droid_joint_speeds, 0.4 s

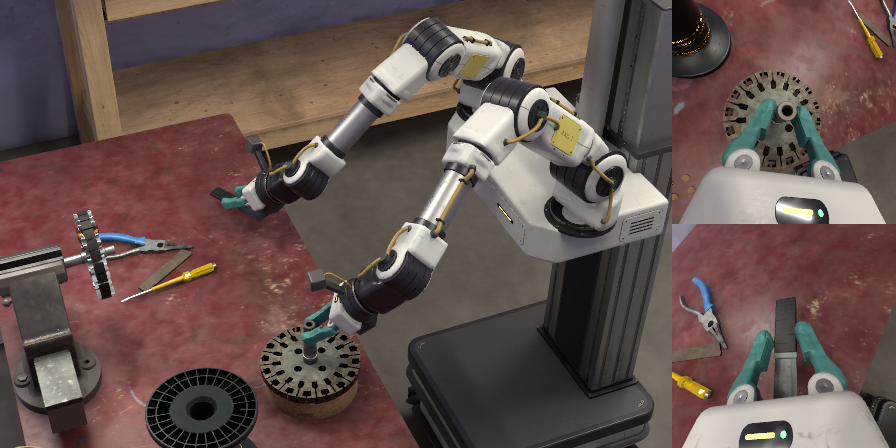R joints -36 51 -23 86 -57 44 -62, 606 -148 58, 51 -66 -56, -79 -61 0, 25. L joints 11 38 -18 85 -111 -50 -96, 615 303 128, 61 -36 -70, -50 -87 1, 18. Torso joints 518. Camera 1015 1470 1347, -27 -72 -63, -93 36 -1

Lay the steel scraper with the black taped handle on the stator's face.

[-0.22, -0.10, 0.03, 0.09, -0.26, -0.25, -0.05, 0.74, 0.00, 0.00, 0.00, 0.00, 0.00, 0.00, 0.00, 1.00, 0.000]
